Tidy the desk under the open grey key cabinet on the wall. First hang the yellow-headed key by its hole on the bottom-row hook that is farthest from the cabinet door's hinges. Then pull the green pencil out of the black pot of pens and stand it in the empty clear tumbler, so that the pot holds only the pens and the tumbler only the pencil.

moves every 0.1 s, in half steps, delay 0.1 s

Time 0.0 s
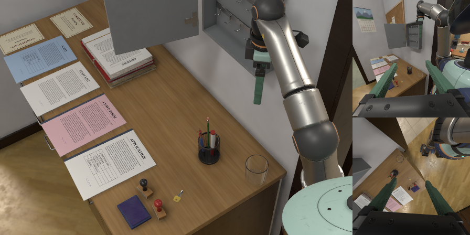C549 R542705448501600499477500403080e560679389 L507713336511506599599494490080e490780270

hold
R496510502500490500500
R488526505498476500493
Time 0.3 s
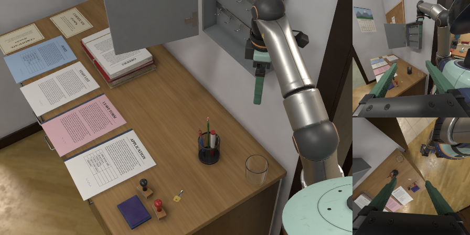C549 R541706449501600499480499402080e560679389 L507713336511506599599494490080e490780270

R480542507498462502500
R475554511498450502500
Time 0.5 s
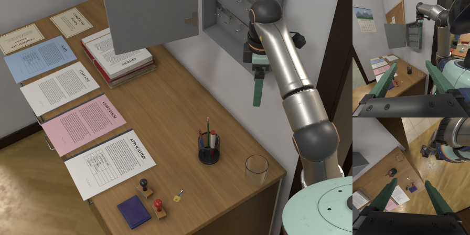C549 R540709449501600498489499401073e560679389 L507713336511506599599494490080e490780270

R473558511498444504500
R471560511498442504495
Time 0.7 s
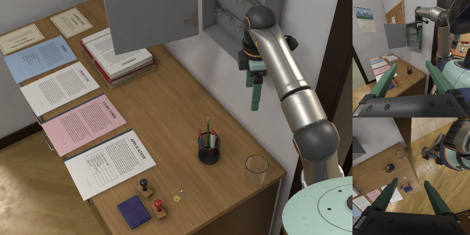C549 R537715450500600498509498400073e560679389 L507713336511506599599494490080e490780270

R471562511500442504500e492502502
R471562511500444504500e480506503
